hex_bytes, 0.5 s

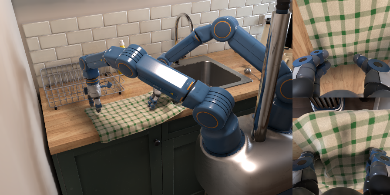R 57 671 1167, -2 100 -1, -95 -2 -31, 115, tips 0 -71 116, 15 70 118, -15 70 118. L -274 645 1123, 2 100 -5, 40 -6 -92, 50, tips 0 37 116, 15 -36 118, -15 -36 117. Camera 1604, -2 48 88, 100 5 0

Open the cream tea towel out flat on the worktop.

7B68046A580B7FD8A13938008CE7FC8007227FC8007337FB8008008008008008008F5800800800800800800800800800
